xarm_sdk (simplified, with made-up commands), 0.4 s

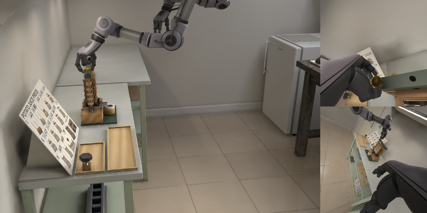R 347 -301 328, 0 0 -100, 38 93 0, 96, tips 15 -10 124, 26 103 125, 5 104 125, -11 40 66, -27 37 59. L 537 398 285, 0 -1 -100, -70 -71 1, 34, tips 15 -22 124, 23 -71 125, 5 -71 125, -11 -40 66, -27 -38 59. Base. Camera -217 1913 757, 24 -90 -37, -97 -25 -2
right.set_servo_cartesian([346.8, -301.2, 328.3, 179.9, 0.2, 157.7])
right.set_gripper_position(850)
right.move_thumb(15.1, -10.0, 123.7)
right.move_index(25.7, 103.3, 125.2)
right.move_middle(5.0, 103.6, 125.2)
right.move_ring(-11.3, 40.4, 65.8)
right.move_little(-27.0, 37.5, 59.5)
left.set_servo_cartesian([537.3, 397.8, 285.2, 179.3, -0.4, -44.5])
left.set_gripper_position(299)
left.move_thumb(15.1, -22.2, 124.0)
left.move_index(22.6, -70.7, 125.1)
left.move_middle(5.0, -71.3, 125.1)
left.move_ring(-11.3, -39.9, 65.6)
left.move_little(-27.0, -37.6, 59.2)
base.move(0.0, 0.0, 0.0)

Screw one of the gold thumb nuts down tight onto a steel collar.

right.set_servo_cartesian([347.3, -300.9, 328.2, 179.9, 0.2, 157.7])
right.move_thumb(15.0, -10.0, 124.0)
right.move_index(25.9, 103.3, 125.4)
right.move_middle(5.0, 103.8, 125.2)
right.move_ring(-11.4, 40.4, 65.9)
right.move_little(-27.1, 37.8, 59.1)
left.set_servo_cartesian([538.0, 397.5, 286.0, 179.8, 0.1, 6.4])
left.set_gripper_position(287)
left.move_thumb(15.0, -23.0, 124.0)
left.move_index(22.6, -69.7, 125.1)
left.move_middle(5.0, -70.2, 125.1)
left.move_ring(-11.5, -40.4, 65.0)
left.move_little(-27.1, -37.6, 59.4)
